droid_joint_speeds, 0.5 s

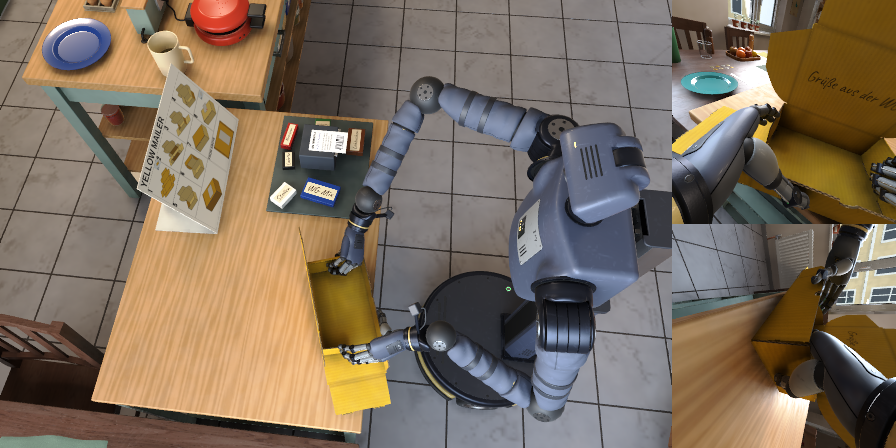R joints 89 25 -122 90 113 -6 -82, 573 17 888, 62 22 -75, -35 94 -2, 4, tips 15 38 123, 21 57 125, 5 57 124, -12 64 121, -28 55 109. L joints -14 19 -12 131 -15 -55 95, 486 207 924, 65 -46 -60, -62 -78 -8, 96, tips 15 24 117, 21 -117 117, 4 -118 119, -12 -118 115, -28 -115 94. Torso joints 731. Base. Camera 472 550 2304, 8 -42 -90, -99 -13 -3

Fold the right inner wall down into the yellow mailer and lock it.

[-0.03, -0.01, 0.02, -0.02, -0.01, -0.01, -0.01, 1.00, -0.008, -0.054, 0.025, 0.000, 0.027, 0.012, -0.002, 0.011, 0.005, 0.000, -0.002, 0.000, 0.000, 0.003, 0.001, 0.00, 0.00, 0.00, 0.00, 0.00, 0.00, 0.00, 0.00, 0.000, 0.000, 0.000, 0.000, 0.000, 0.000, 0.000, 0.000, 0.000, 0.000, 0.000, 0.000, 0.000, 0.000, 0.000, 0.000, 0.000, 0.000, 0.000]
